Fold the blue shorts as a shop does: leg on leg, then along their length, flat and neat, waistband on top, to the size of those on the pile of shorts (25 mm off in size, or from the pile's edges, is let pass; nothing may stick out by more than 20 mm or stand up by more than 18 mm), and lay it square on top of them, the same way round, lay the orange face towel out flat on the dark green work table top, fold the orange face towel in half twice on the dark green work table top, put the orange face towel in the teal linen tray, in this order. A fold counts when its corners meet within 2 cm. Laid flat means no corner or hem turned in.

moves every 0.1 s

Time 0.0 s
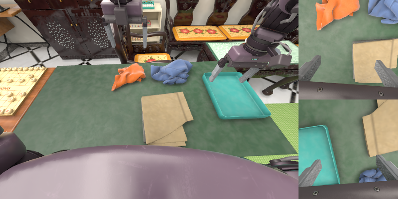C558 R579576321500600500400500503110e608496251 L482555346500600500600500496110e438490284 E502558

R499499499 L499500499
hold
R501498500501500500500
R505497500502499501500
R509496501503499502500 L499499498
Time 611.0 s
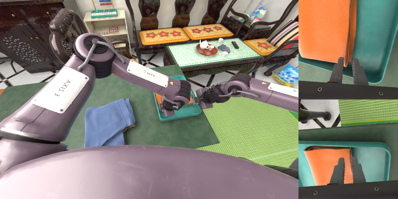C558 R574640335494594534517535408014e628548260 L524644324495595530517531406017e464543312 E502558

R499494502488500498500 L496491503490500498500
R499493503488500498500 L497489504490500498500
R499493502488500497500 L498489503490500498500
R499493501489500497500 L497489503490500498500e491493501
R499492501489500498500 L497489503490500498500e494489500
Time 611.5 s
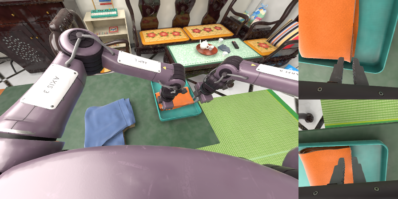C558 R574637336498599513518513402014e622544273 L523639326498599511517511402017e457541313 E502558

R499492501489500498500 L497489504490500498500
R499494501491500498500 L498491503492500498500
R499496501493500499500 L498494502494500499500
L499497500
hold
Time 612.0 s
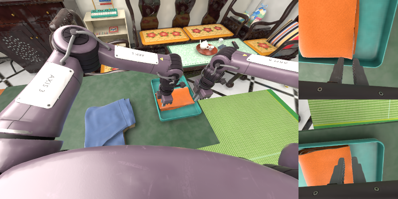C558 R574636337500600500518500402014e616542280 L523636328500600500517500402017e455539313 E502558

L499499498
hold
R499499499500500499503 L498499499500500500503
R499501499 L498501499
R500502499500500500496 L499504498500500500494
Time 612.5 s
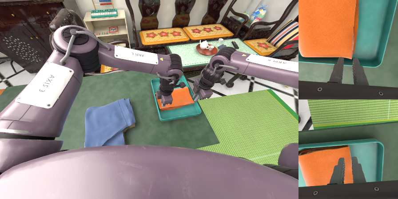C558 R575636337500600500518500402014e616542281 L522636327500600500517500402019e455540313 E502558

R500504499 L499507497
R500506498500500500495 L498508497500500500494
R501507498500500500494 L498508498500500499494
R501507499 L498508499500500499496
R501507499500500500497 L498508498
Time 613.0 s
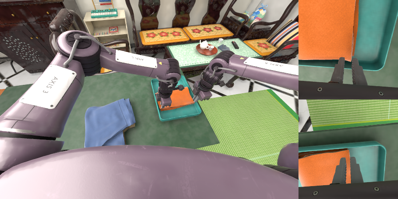C558 R575640336500600500518500402008e616544281 L522641327500600500517500402014e455542313 E502558

R501507498500500500497 L499508497500500500495e503502500
R501507498 L499508497501499500497
R501507499501500500497 L498508498
R500507499 L497508498500500500500
R500507499500500500497 L498507498
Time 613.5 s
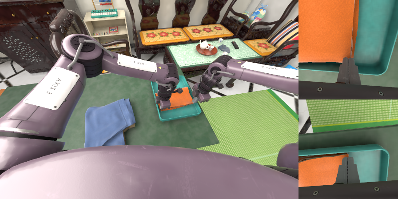C558 R576645336500600500518500402000e616546281 L521646326500600500518500402000e455544313 E502558

R499506498 L499506498
R499506498500500500497 L499506498
R499506498 L499506498
R500506499 L499506499
R500506499e495500505 L499506499
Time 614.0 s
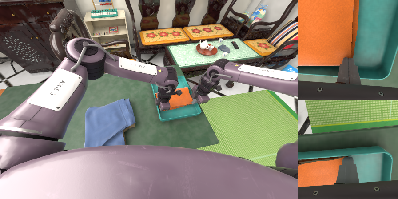C558 R576649336500600500518500402000e616547282 L521650326500600500518500402000e456547313 E502558

R499506499 L499506499
R499505499 L499504498
R499504499 L499503498
hold
hold
R499500499
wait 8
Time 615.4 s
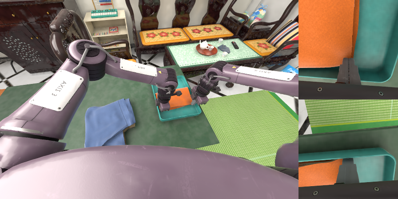C558 R576651336500600500518500402000e615548283 L522651326501600500518500402000e456548314 E502558

R499497499 L498499498
R499494500 L498496498
R499491500 L499493498
R499488499 L500490499
R499487498 L499488499
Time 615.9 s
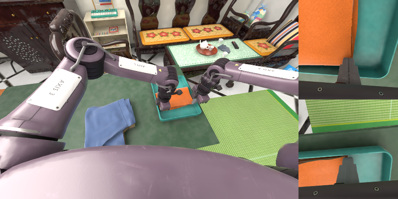C558 R576647336500600500518500402000e616546282 L522648325500600500518500402000e456547313 E502558

R499487498 L499488499
R498486497 L499488498
R498485496501500500511 L499486497502500500511
R498484495504500500500 L500484495504500501500
R498482492506500501520 L501482494506500501520
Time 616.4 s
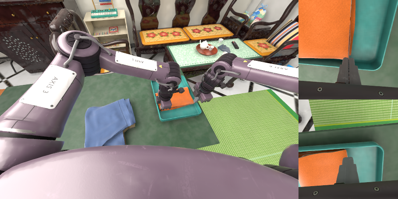C558 R576640335500600503518503402000e618544278 L522641324500600503518503402000e455542313 E502558

R497481490507500501500 L502481492507500501500e505484497
R496482490506500501525 L501481492506500501524e507480496
R497486492505500501500 L500485493505500501500
R498490494504500501500 L500489496504500501500
R498495496 L500494497
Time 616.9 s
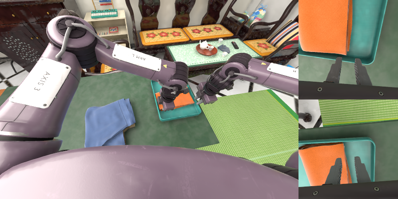C558 R575632331497599514518514403025e624543269 L523632321498599514518514403025e456535312 E502558

hold
L499500499
hold
R500498499500500499506 L498499499500500500505
R502493498 L496493499e499489497
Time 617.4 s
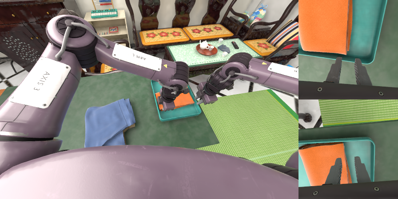C558 R575631330498599514518514403025e624543269 L522632321498599514518514403025e457534312 E502558

R503487497500501500518 L493486499500501500517e496480495
R506481495500502500500 L489479499500502499500
R508476495500502500527e503491491 L485474498500502499522
R508475495500502499500 L479475499500502500500
R509477495500503499510e502489491 L475479500500503500506e476484496
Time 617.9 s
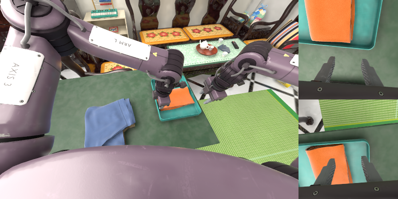C558 R578621329499599514515514402052e626540264 L516621321499599514515514402053e448524310 E502558

R512481494500503499500 L469483499500503500500
R514484494500503499506 L464485499500503501506e468484492
R514486494500503499500e503496490 L462485500500503501500
R514485494500503499506 L462485500500503501506
R514485493500504499500 L460486500500503501500
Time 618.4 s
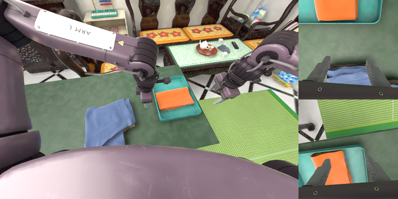C558 R586612326501599514510514401071e628538257 L497613321499599514509514401071e430517305 E502558

R514486493499504499506e501493491 L460486500500503500506e462493484
R514485493500503499500e500486490 L461485500499503500500
R513485494500503499503e499485490 L463485501500503501503
R511489494500503499500e499488493 L469489500500502501500
R508492496500502499500 L478493500500502501500e483496486
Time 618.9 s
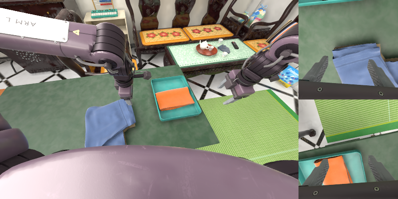C558 R594605323503599514503514401080e629533251 L478605322499599514503514401080e410514295 E502558

R504495498e498494499 L488496500
hold
hold
hold
hold
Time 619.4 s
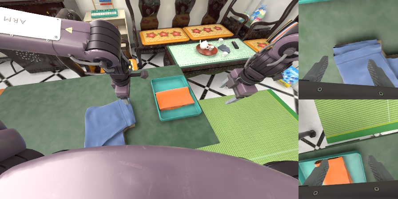C558 R595604323503599514503514401080e629531250 L475604322498599514502514401080e408512293 E502558

hold
hold
hold
hold
hold
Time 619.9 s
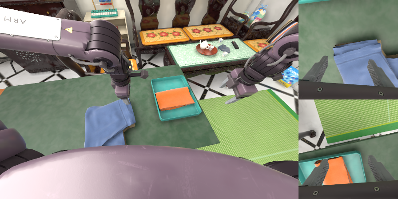C558 R595604323503599514503514401080e629531250 L475604322498599514502514401080e408512293 E502558

done
